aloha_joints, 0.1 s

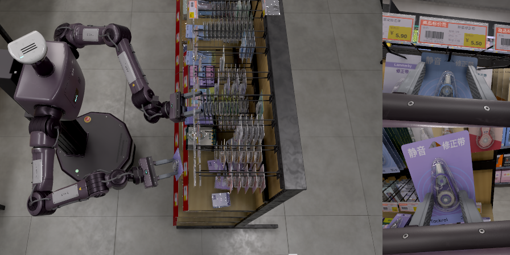R joints 19 78 9 109 -40 -1 94, 613 -357 1217, 92 35 -18, 33 -94 -11, 40. L joints 119 -10 -116 66 -26 -78 139, 695 -124 1321, 87 8 49, 8 -100 1, 64. Torso joints 680. Base. Camera 689 -689 2490, -1 37 -93, 100 8 2
[2.069, -0.174, -2.018, 1.149, -0.454, -1.366, 2.422, 0.58, 0.329, 1.353, 0.152, 1.909, -0.702, -0.014, 1.642, 0.36, 0.680, 0.000, 0.000, 0.000]

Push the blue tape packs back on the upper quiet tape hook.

[2.067, -0.208, -2.076, 1.046, -0.402, -1.286, 2.413, 0.58, 0.335, 1.354, 0.144, 1.906, -0.700, -0.013, 1.642, 0.30, 0.680, 0.000, 0.000, 0.000]
